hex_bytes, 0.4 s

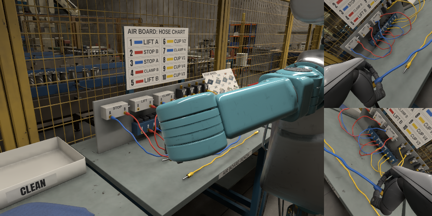R 454 409 1086, 7 100 2, -82 4 58, 1, tips 18 35 106, 19 58 107, 7 44 63. L 41 410 692, 0 100 0, 50 0 -87, 1, tips 17 -35 106, 19 -58 107, 6 -44 64. Base. Camera 541, 0 30 95, 100 0 0

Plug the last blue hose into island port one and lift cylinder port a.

8AB9073D1892747529FFF80080080080080080080080080087871A3EC80A7F1B07FE6800800800800800800800800800800800800
